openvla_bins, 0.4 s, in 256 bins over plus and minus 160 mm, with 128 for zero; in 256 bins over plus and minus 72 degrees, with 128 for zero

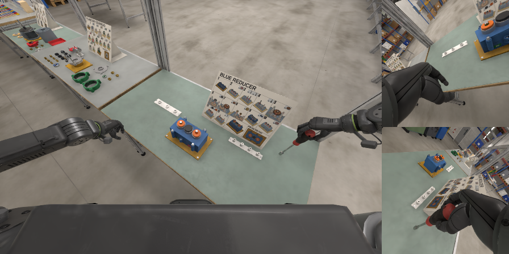R 486 39 539, 1 56 83, -83 -46 32, 26, tips 12 20 104, 20 59 105, 5 58 105, -9 36 47, -18 36 42. L -323 35 585, 0 56 83, -17 82 -55, 10, tips 13 -24 105, 13 -56 106, 5 -37 62, -9 -34 55, -18 -33 50. Base. Head 0 56. Camera 1548, 0 -56 -83

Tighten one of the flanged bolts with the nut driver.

58 129 106 127 117 112 37 128 128 128 128 128 128 128 127 128 128 128 128 128 128 128 128 128 128 128 128 128 30 128 128 128 128 128 128 128 128 128 128 128 128 128 128 128 128 128 128 128 128
